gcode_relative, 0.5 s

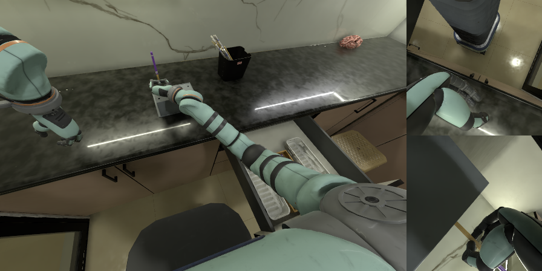R 680 0 328, 100 -1 0, 1 100 0, 0, tips 15 30 90, 16 45 91, 6 37 59. L 430 269 378, 22 74 -63, 24 59 77, 21, tips 13 -23 104, 17 -56 106, 3 -56 105. Base. Camera 163 -22 682, 50 -19 -84, -28 -96 5

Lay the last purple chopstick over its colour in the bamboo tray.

T1 G91 G1 X-1.5 Y-0.2 Z22.1 A0.0 B0.0 C0.0 S0.5
T1 M100 (middle) 0.0 0.1 -1.2
